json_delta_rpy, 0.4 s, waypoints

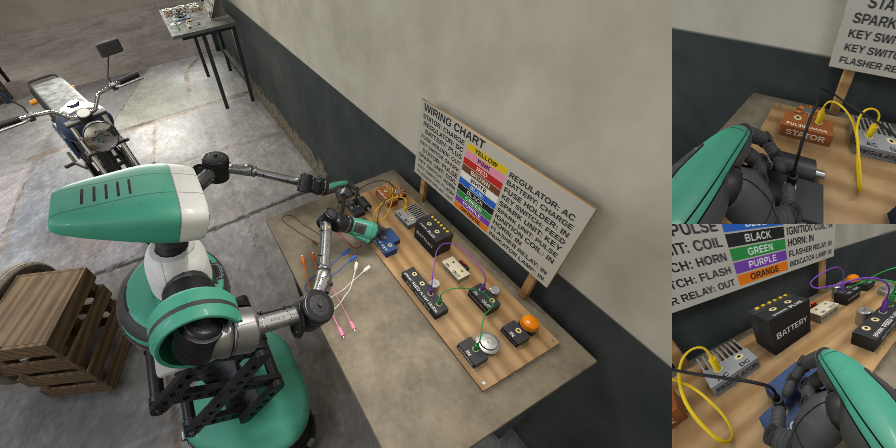R 679 48 53, 62 32 -72, 49 -87 3, 6, tips 22 32 106, 19 60 107, 6 45 63, -10 42 56, -22 42 51. L 678 213 49, 38 -59 -72, -86 -50 -4, 6, tips 20 -31 106, 20 -60 108, 6 -45 62, -10 -43 56, -22 -42 51. Base. Camera 223 -692 984, 26 65 -72, 89 -45 -8

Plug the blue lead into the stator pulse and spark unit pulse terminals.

{"right": {"position": {"x": -32.7, "y": -12.3, "z": 61.1}, "rotation": {"roll": -0.1, "pitch": -0.4, "yaw": 0.6}, "grip": 0.15, "thumb": {"thumb_x": -4.5, "thumb_y": -5.9, "thumb_z": 0.8}, "index": {"index_x": -2.2, "index_y": 7.3, "index_z": 1.1}, "middle": {"middle_x": 0.0, "middle_y": -1.4, "middle_z": 10.0}, "ring": {"ring_x": 0.1, "ring_y": -1.5, "ring_z": 7.6}, "little": {"little_x": 0.3, "little_y": -2.4, "little_z": 5.9}}, "left": {"position": {"x": -31.6, "y": 9.4, "z": 68.4}, "rotation": {"roll": 0.9, "pitch": -1.1, "yaw": -1.5}, "grip": 0.10, "thumb": {"thumb_x": -2.0, "thumb_y": 1.9, "thumb_z": -0.2}, "index": {"index_x": -2.0, "index_y": -4.5, "index_z": -0.5}, "middle": {"middle_x": 0.0, "middle_y": 1.5, "middle_z": 9.3}, "ring": {"ring_x": 0.1, "ring_y": 2.7, "ring_z": 7.0}, "little": {"little_x": 1.0, "little_y": 2.7, "little_z": 6.0}}, "base": {"forward": 0.2, "left": -0.1, "turn_left": 0.0}}
